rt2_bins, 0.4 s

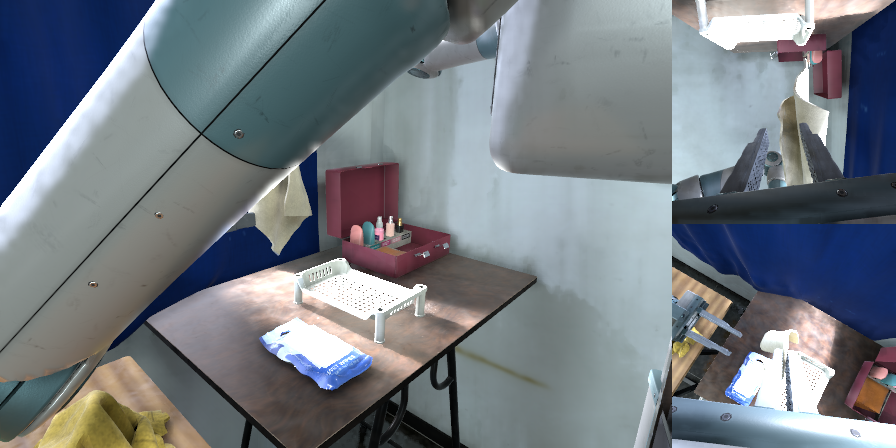R 577 -222 467, 34 4 -94, 12 -99 0, 6. L 580 -86 268, -24 -97 -3, 97 -23 -10, 45. Base. Camera 70 454 461, 47 -84 -27, -87 -49 1

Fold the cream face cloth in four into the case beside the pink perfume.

0 130 130 129 129 128 113 240 126 125 128 125 129 128 180 128 128 128
